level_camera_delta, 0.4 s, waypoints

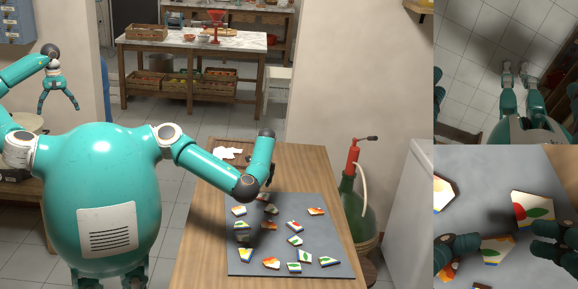R 219 915 1387, 0 100 0, 53 0 85, 46, tips 0 -32 130, 12 31 131, -12 31 131. L -628 679 1578, 0 100 0, 95 0 32, 126, tips 0 75 145, 12 -74 147, -12 -74 147. Base. Camera 993, 2 46 89, 100 -4 0

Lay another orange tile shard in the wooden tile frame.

R522531355500451500501t500501500i500500500m500500500 L500500500 B500500500
